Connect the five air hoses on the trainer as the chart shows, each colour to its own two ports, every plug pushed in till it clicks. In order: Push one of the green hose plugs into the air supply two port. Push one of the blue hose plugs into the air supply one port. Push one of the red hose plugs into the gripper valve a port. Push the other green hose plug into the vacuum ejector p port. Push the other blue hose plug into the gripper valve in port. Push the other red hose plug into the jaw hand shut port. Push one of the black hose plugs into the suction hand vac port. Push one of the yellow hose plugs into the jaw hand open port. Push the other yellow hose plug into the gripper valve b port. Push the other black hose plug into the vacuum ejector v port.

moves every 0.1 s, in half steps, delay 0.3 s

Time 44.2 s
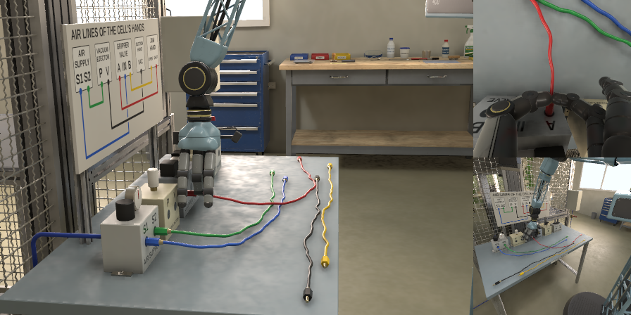C514 R476611602500599486492486401000t500487660i530596676m500509662r470597676e530440619

R504496500t500493500i500510492m500510501r500511491
R511482501t500497500i500504496m500503501
R520464505500502500500
R532452526502508501500
R544452552503516499500
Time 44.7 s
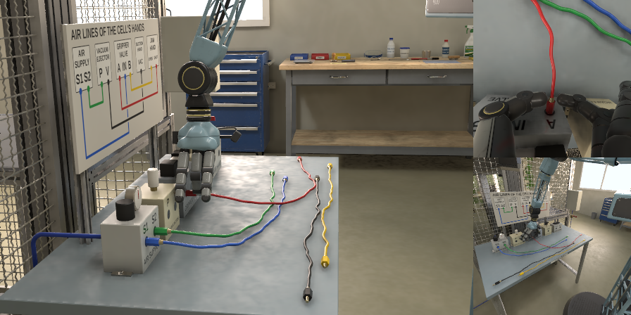C514 R476610603499599486492486401019t500478658i530623659m500520660r470623659e530438619

R551460582503526499500
R557470603504534497500t500501500
R562480616504538497500
R561484618504538497500
R563492619504538497500
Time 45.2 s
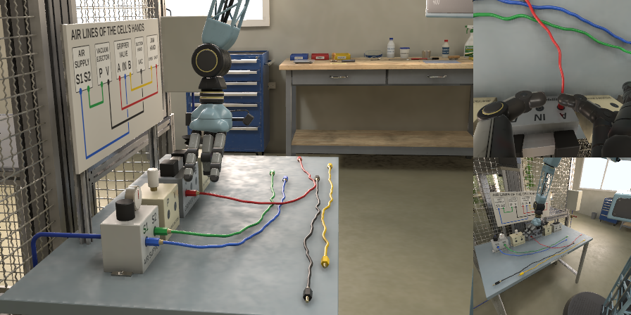C514 R485600615497599488479488403019t500478658i530624657m500520660r470625657e534423628

R560494620504538497500
R560500620504538495500
R560504620504538495500
R561512618504538495500e517502566
R559518617504538497500e517510570
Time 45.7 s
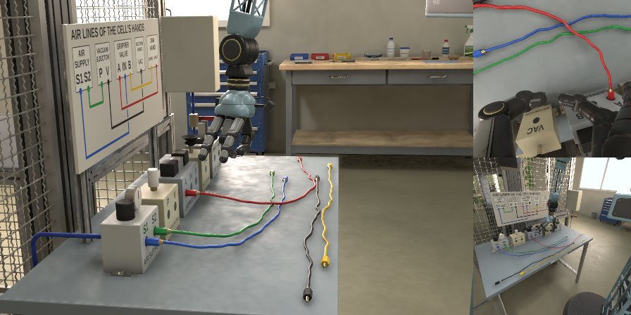C514 R501597645495600492447491416018t500479658i530624657m500520660r470625657e539417647

R557530616504538497500
R557538612502536496500
R551544598502532496500
R542540583504528497500
R529530559503520499500
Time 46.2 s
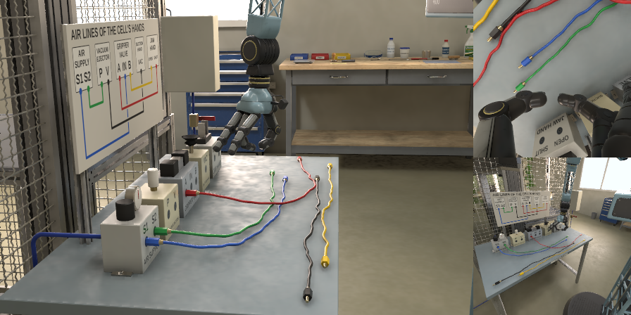C514 R516602675496600497422495438018t500479658i530624657m500520660r470625657e544421667

R518518537501512498500
R509510518
hold
R500500500502500501500
R500498500
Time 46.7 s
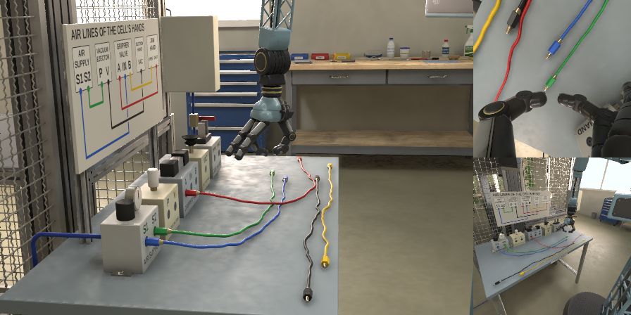C514 R524610692498600498411497454018t500479658i530624657m500520660r470625657e546427677

hold
hold
hold
hold
R499502497500506500500
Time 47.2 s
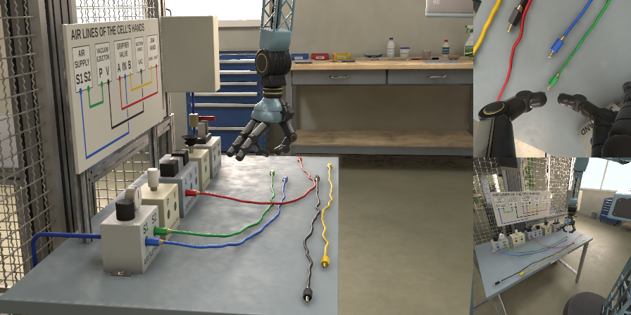C514 R524610692498600499411497454018t500479658i530624657m500520660r470625657e546427677

R499504493500512500500
R499508488500520500500
R500510487500524500500
R501512485500528500500
R499512484500528500500
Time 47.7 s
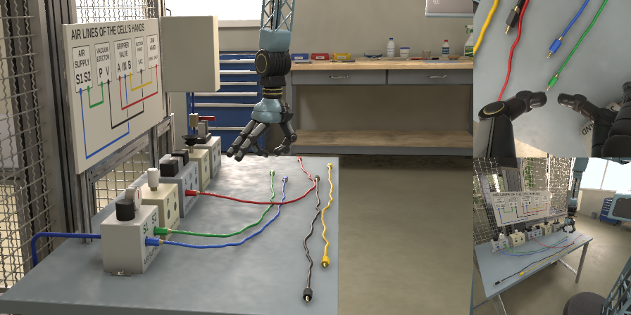C514 R524610691498600499409497459018t500479658i530624657m500520660r470625657e545428676

R499514484500528500500
R499514484500528500500
R499514484500528500500
R498512486500526500500
R499516488500522500500
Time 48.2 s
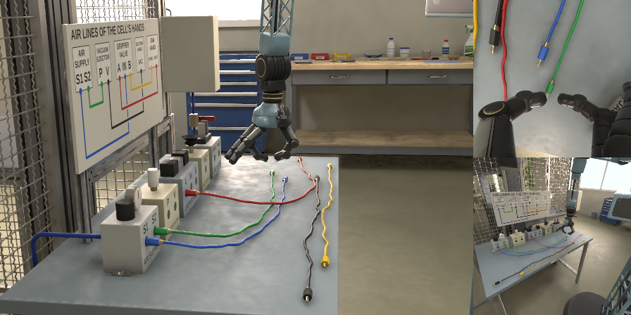C514 R524614687498600500402498482018t500479658i530624657m500520660r470625657e543431673

R500518491500520500500
R500524491500516500500
R499528493499510502500
R500530496
R502524501500502500500
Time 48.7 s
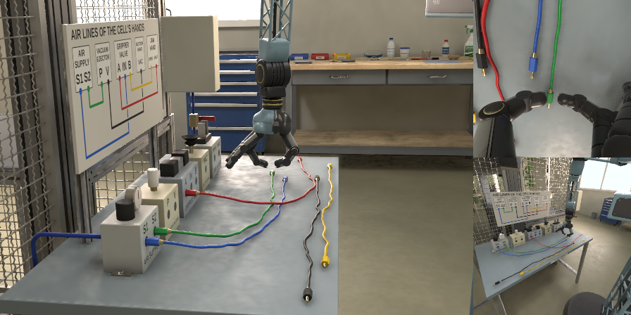C514 R523618685498600500400498504018t500479658i530624657m500520660r470625657e541435671

R502514501
R498504499
hold
hold
hold
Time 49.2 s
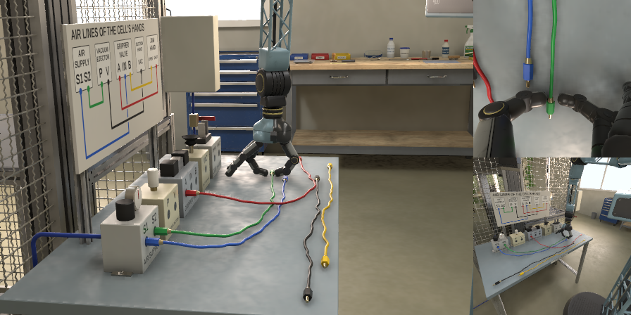C514 R523623684498600500400498507018t500479658i530624657m500520660r470625657e541440672

hold
Rt500503500m500496500
Rt500505500m500495500
Rm500495500
Rt500504500m500495500
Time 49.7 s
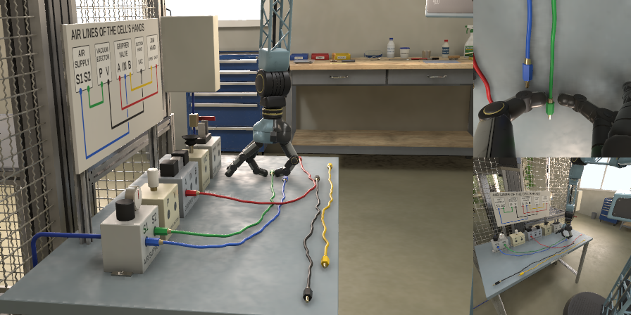C514 R523623684498600500400498507018t500479658i530624657m500520660r470625657e541440672

Rt500503500m500495500
Rt500503500m500495500
Rt500504500m500495500
Rt500500499m500499499
Rt500504497i500499502m500492495r500498502
